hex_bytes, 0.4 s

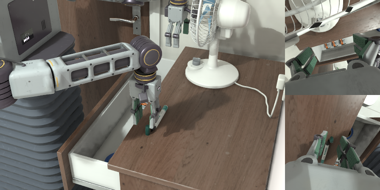R -6 741 947, -1 100 0, -93 -1 37, 41. L 120 677 1349, 0 100 0, -38 0 -93, 112. Camera 1770, -1 57 82, 100 2 0

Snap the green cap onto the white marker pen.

80380A8C080C804800B3D800800800800800800000
